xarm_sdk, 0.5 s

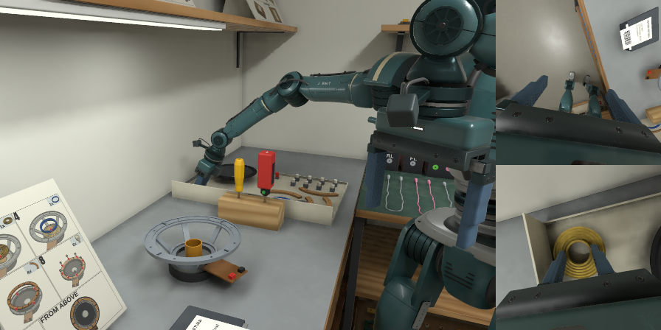R 276 -811 30, 24 -35 -90, -82 -57 0, 47. L 457 120 335, 0 0 -100, 0 -100 0, 110. Base. Camera 852 353 524, -53 -79 -30, -83 55 2
right.set_servo_cartesian([276.1, -811.3, 30.3, 179.9, -25.3, -55.1])
right.set_gripper_position(363)
left.set_servo_cartesian([457.0, 119.8, 335.4, -180.0, 0.0, 0.0])
left.set_gripper_position(850)
base.move(0.0, 0.0, 0.0)

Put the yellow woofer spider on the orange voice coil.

right.set_servo_cartesian([273.5, -805.9, 111.3, 180.1, -24.7, -55.1])
right.set_gripper_position(326)
left.set_servo_cartesian([456.8, 120.0, 335.5, -180.0, 0.0, 0.0])
